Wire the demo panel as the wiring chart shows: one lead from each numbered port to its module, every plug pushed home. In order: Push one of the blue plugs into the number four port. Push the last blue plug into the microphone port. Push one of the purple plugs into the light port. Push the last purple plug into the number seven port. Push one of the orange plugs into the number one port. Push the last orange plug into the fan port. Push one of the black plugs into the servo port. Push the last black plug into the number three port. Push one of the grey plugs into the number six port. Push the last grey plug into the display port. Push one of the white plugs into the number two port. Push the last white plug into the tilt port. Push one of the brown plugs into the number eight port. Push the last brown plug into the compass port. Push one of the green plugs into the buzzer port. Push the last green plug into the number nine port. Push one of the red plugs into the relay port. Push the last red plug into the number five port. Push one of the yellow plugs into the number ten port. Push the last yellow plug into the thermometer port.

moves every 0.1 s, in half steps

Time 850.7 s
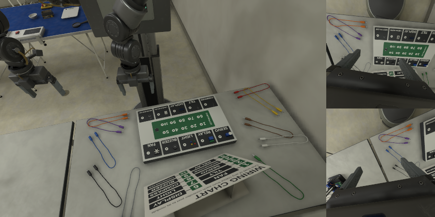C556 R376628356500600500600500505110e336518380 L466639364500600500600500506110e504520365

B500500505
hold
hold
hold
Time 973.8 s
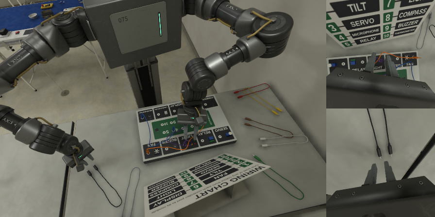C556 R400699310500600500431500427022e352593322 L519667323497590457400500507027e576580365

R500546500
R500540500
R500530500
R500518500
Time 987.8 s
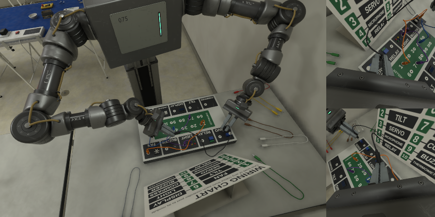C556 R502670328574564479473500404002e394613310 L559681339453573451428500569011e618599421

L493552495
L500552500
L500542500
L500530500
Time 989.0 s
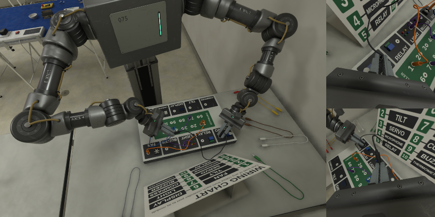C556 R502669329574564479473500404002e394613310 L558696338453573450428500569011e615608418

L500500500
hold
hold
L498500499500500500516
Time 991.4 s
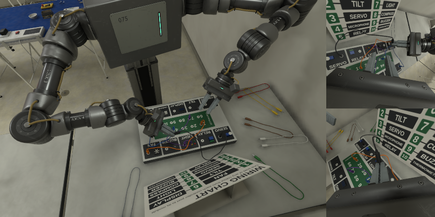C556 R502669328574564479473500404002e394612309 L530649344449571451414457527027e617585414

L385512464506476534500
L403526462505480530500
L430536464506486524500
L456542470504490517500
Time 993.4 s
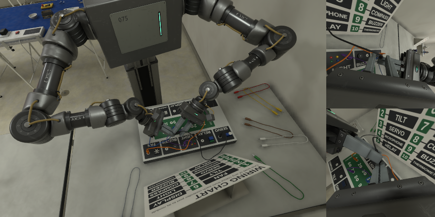C556 R502669329574564479473500404002e394612309 L505664327440560446425435512027e602606391

hold
hold
hold
hold
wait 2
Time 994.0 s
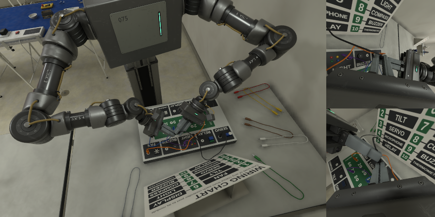C556 R502669328574564479473500404002e394612309 L505664327440560446425435512011e602606391

hold
R500500500500500500520
hold
hold
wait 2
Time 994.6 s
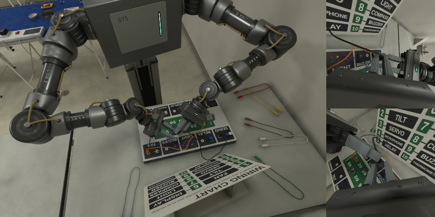C556 R502669328574564479473500404022e394612309 L505664327440560446425435512011e602606391

hold
R497498503
R492492503
R478486500499500502500
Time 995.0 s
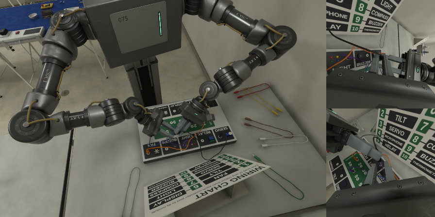C556 R501668329574564479473500404022e394612309 L505664327440560446425435512011e602606391

R459478495500500504500
R435472485503500510500 L502500507498502495500
R414468473505500515500 L506502517494506489500
R397470460505500519500 L515502534488512482500
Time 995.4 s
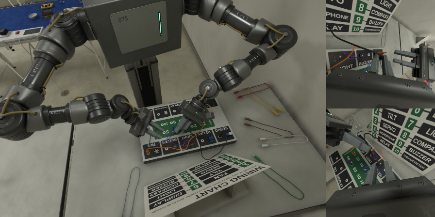C556 R486663325569570481473500404022e384601309 L506664329442561446422440516011e602606392

R385474449507500522500 L523504552481518471500
R381478441507500526500e411420525 L533508569477526461500
R380480438507500526500e417426530 L539512582473532453500
R380482438509500527500e426438536 L543520588474536451500
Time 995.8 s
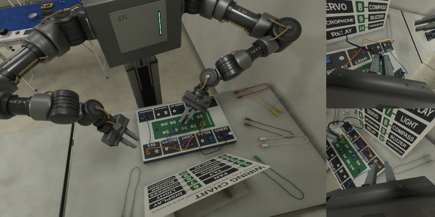C556 R461658313556581484473500404022e365585314 L513666344450567445414469541011e607603399

R378486439509500527500e431456540 L542532589477536455500
R377486435506500528500e445462537 L537534577481530460500
R376490437506500528500e453470533 L528540560486524471500
R382492439507500526500e466474527 L520536542491516479500
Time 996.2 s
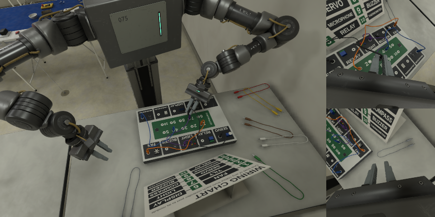C556 R436655300539591489473500404022e352578322 L520674359457572446420498560011e612607410

R396494447508500524500 L512530524
R418496457505500519500 L506520511499502497500
R443496469503500514500 L503510503
R468498483
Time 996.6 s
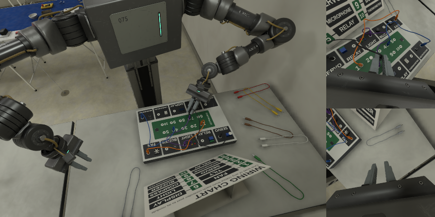C556 R421654292529595492473500404022e348575325 L522677361458573446422501562011e613611415

R488498493
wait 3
R500500500
hold
R500500500502500501500 L498498499
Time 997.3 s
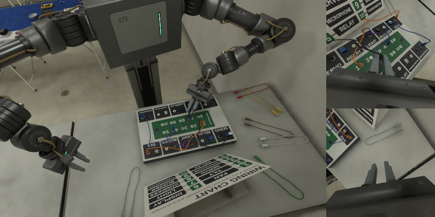C556 R420654292528596492473500404022e348575326 L522677361458573446421500562011e613611415

hold
hold
hold
hold
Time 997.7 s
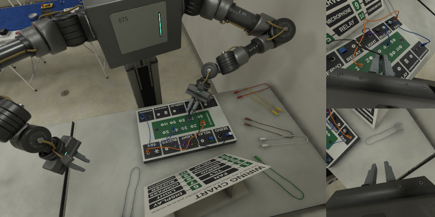C556 R420654292528596493473501404022e348575325 L521677361458573446421500562011e613611414

L488502491
L475506482
L460512471501500498500
L453518467
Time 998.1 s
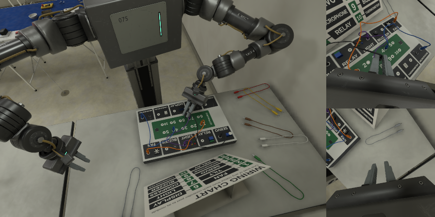C556 R420654292528596493473501404022e348575325 L515679357458573446422501562011e609613407

L463530475
L479544488
L494550498e489538513
L501548503e493534519
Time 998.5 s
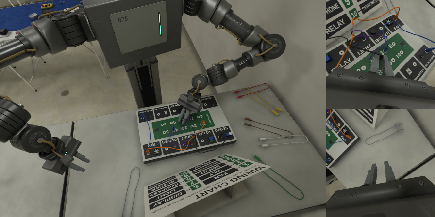C556 R420654292528596493473501404022e348574325 L511688354458574446422501562011e604620403

L502534501e496526516
L501522498e498518510
L504508491e499502502
L507502488e501494498
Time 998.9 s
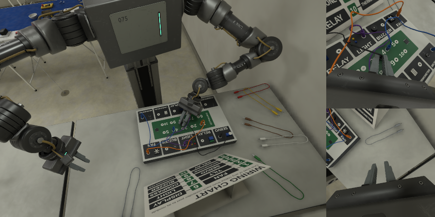C556 R420654292528596493473501404022e348574325 L512692353458573446421501562011e604624405

L508498486e502490494
L507498488e502492494
L505496491e501494496
hold
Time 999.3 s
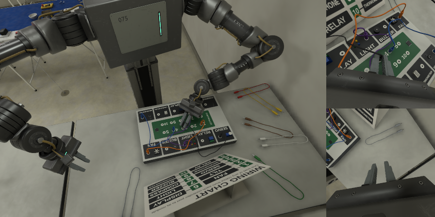C556 R420655292528596493473501404022e348574325 L513691351458573446421501562011e604622404

L500500500
L499502502
L500510500
L500516500
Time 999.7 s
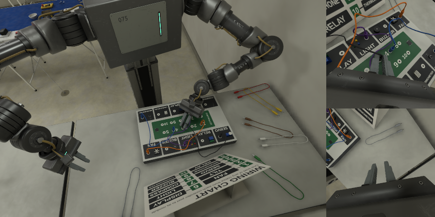C556 R420654292528596493473501404022e348574325 L513693351458573446422501562011e604623405

L500520500
L502524501
L500524500
L500524500
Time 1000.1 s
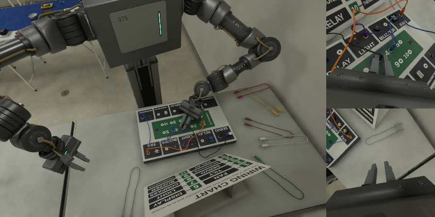C556 R420654292528596493473500404022e348574325 L513695351458573446421501562011e603625406

hold
hold
L500508500
L500502500
hold
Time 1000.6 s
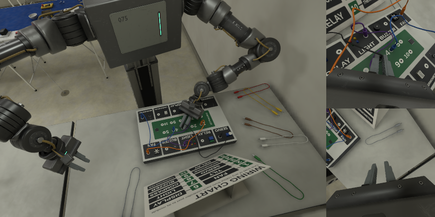C556 R420655292528596493473501404022e348574325 L513696351458573446421501562011e603626406

hold
hold
R500502500500502500500
R504508491502508501500
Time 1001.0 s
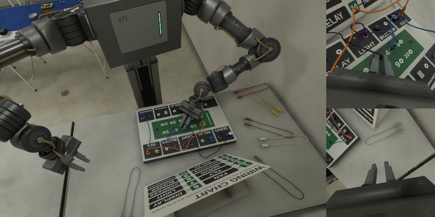C556 R420655292528596493473501404022e348574325 L513696351458573446421501562011e603626406

R509518478506520502500
R516532463510534506500
R521546450512546507500e563502458
R528558440513558510500e579508451
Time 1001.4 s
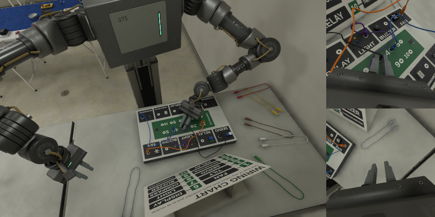C556 R423661285523597494452506413022e357575319 L513696351458573446421501562011e603626406

R531570431511568511500e591518449
R536580428508574512500e603528450
R541582428505576510500e612532456
R544580431500576511500e616540461
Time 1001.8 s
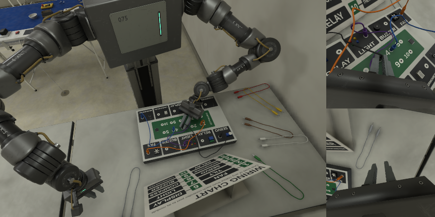C556 R430677270512599492415506448022e378581309 L513696351458573446421501562011e603626406

R544578436495574509500e613544473
R546572443491568507500e610546483
R545558451488558504500e596542490
R541546462489548502500e581538497
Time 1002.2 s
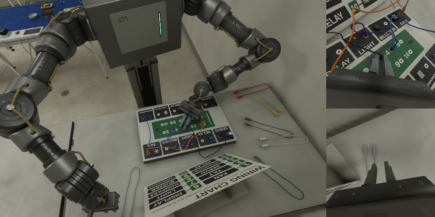C556 R439691258501599485400500494022e401590305 L513696351458573446421501562011e603626406

R532534472489538500500e562530501
R522522481491524501500
R513510490496512500500
hold
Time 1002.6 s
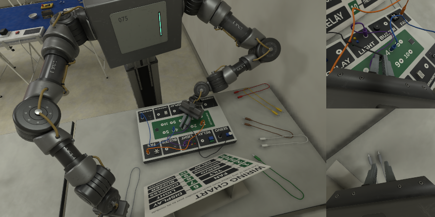C556 R445697254497598480401500514022e411595305 L513696351458573446421501562011e603626406

hold
hold
R497510486498498499500
R496520471498496499500
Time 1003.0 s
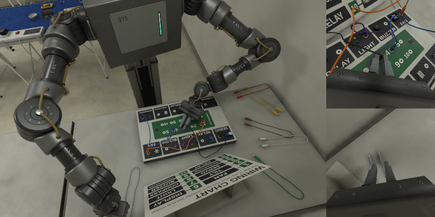C556 R444697253497598479401500514022e411596305 L513696351458573446421501562011e603626406

R495532457500494500500
R495540451500494500500
R497542464
R500536483497498501500
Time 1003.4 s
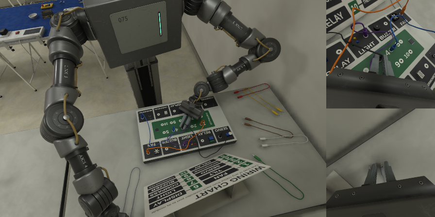C556 R443705244498598480401500510022e422606308 L513696351458573446421501562011e603626406

R500526496
R498516499
R498508499
hold
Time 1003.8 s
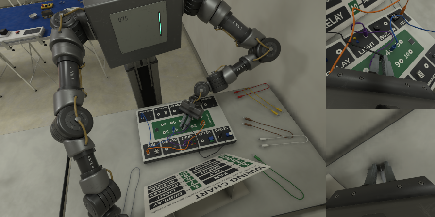C556 R443709244498598479400500510022e424610310 L513696351458573446421501562011e603626406

hold
R500502500500500500478
hold
hold
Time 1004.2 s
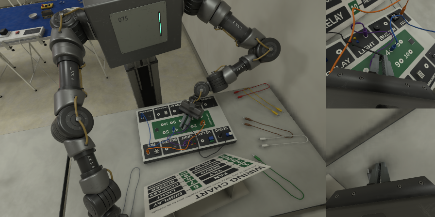C556 R443709244498598479400500510003e425611310 L513696351458573446421501562011e603626406

hold
hold
hold
L500500500
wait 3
L500500500500500500516
hold
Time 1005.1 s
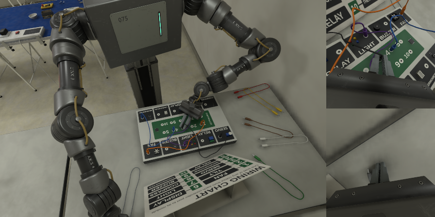C556 R443709244498598479400500510002e425610310 L513696351458573446421501562011e603626406

hold
hold
R500498500 L502498501
R500492500 L505494504
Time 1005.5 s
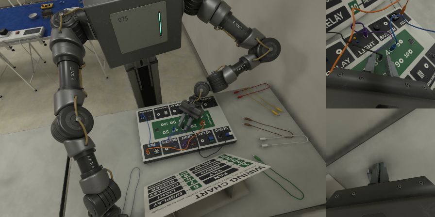C556 R443709244498598479400500510002e424610310 L513696351458573446421501562027e603626406

R500478504503502499500 L511484511503500499500
R502462518507504498500e475468488 L517466522508500495500
R501444535513508499500 L524446533514502491500
R502432556520514497500 L528424539519506484500
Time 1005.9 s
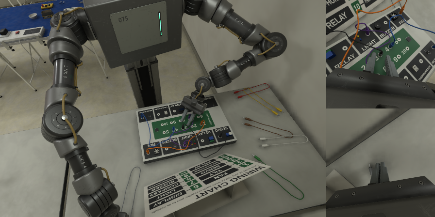C556 R444702247498599483401500513002e419604307 L517689355460577450422500562027e606617404

R503422574528520494500 L530406539521510480500e494352421
R505418588533524492500 L528394532516520481500e489334434
R508420595538526491500e455446495 L519390516508530484500e493350467
R517428595541528488500e467460496 L503398493497542490500e503396499
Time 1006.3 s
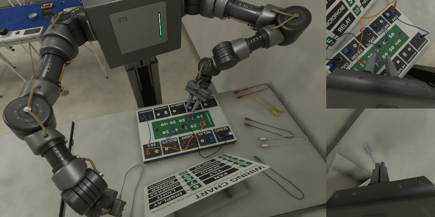C556 R445685264502600504404501529002e408591305 L522667361465586463431503573027e606587393

R530440589545528483500e484470498 L486416464487548499500e508440514
R545454582551528479500e500484500 L472438433483552506500e500472504
R556468571553528475500e510504497 L461458408482552508500
R562480567554528472500e506530500 L450472392481550510500
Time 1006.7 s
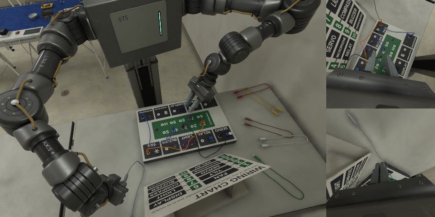C556 R453675281520592534412501548002e406587305 L517654349451581469461511592027e606579393

R562480561551528468500e493534502 L442476385480548512500
R557484557547526469500e481540504 L438486388480548512500
R548486549536520473500 L438488390480548512500
R534490535525514480500 L434496395480546512500
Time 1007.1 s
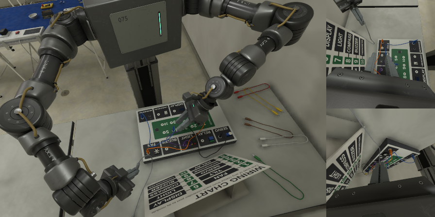C556 R465672293545571555422501563002e403595305 L504650325435573480494522597027e595582380

R521494519516510487500 L429500395482546514500
R510498508 L428504397483546515500
L428510403483542515500
L432520420483538515500
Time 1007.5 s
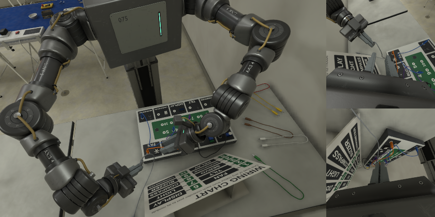C556 R468671295551564557425500566002e400598306 L489650304423564495523535591027e573586363

L441530443486532514500
L454538465490524509500
L468542483493514506500
L480534496497508503500
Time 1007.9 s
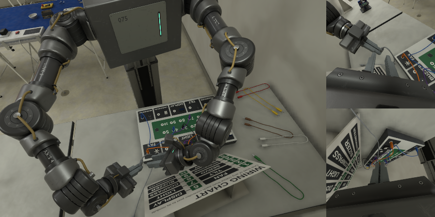C556 R468671295551564557425500566002e401598306 L479657295419558505537544582027e552594356

L490524503
L497510503
hold
hold
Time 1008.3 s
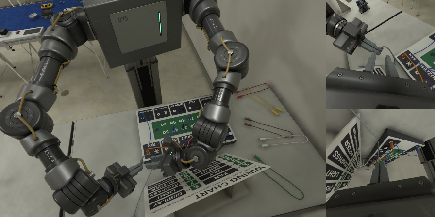C556 R468671295551564557425500566002e401598306 L478660295418558506538544581027e550596355

hold
L493504502499500502500
L481508504
L467514507
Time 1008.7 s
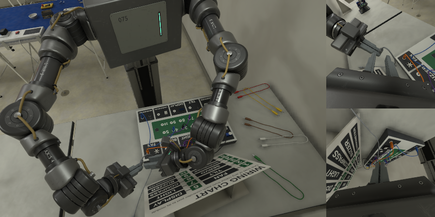C556 R468671295551564557425500566002e401598306 L475662296418557506537545581027e549597355

L460514508
L467514508497500501500
L474510505
L488504504
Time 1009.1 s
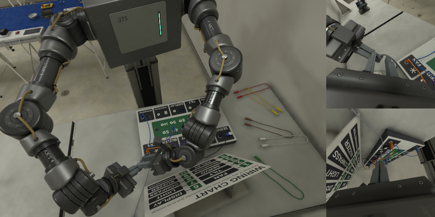C556 R468671295551564557425500566002e401598306 L469664297418557506537546581027e546599355

hold
hold
L500500500500500500473
hold
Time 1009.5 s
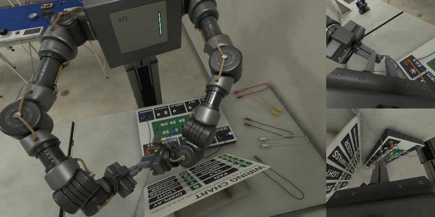C556 R468671295551564557425500566002e401598306 L469664297418557506537546581023e546599355

hold
hold
hold
hold
